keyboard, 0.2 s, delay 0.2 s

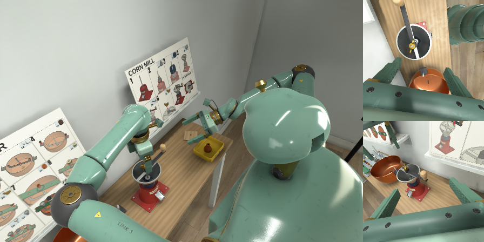R 30 649 668, -86 48 -15, -17 0 99, 109. L -139 638 509, -1 100 1, 49 1 -87, 94. Base. Camera 954, 0 66 75, 100 0 0

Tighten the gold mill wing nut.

R> d11 r3 w6 L> d2 r10 s24 q6 z9
